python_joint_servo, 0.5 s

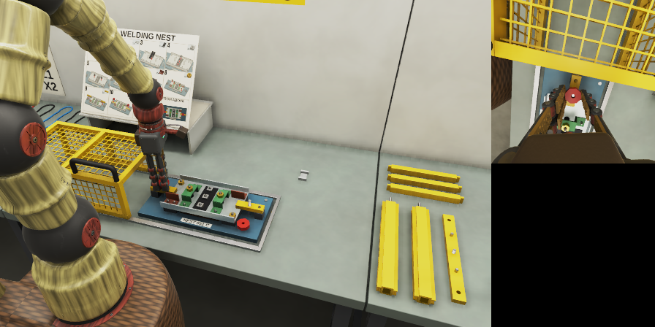R joints -1 -9 37 116 0 36 -100, 414 8 900, 0 0 -100, 98 20 0, 32. Torso joints 160. Camera -364 -461 1603, 77 22 -60, 25 -97 -2
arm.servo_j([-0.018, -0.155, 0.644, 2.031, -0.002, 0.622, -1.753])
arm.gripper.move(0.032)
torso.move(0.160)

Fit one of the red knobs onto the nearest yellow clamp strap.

arm.servo_j([-0.020, -0.156, 0.646, 2.034, -0.007, 0.616, -0.589])
arm.gripper.move(0.024)
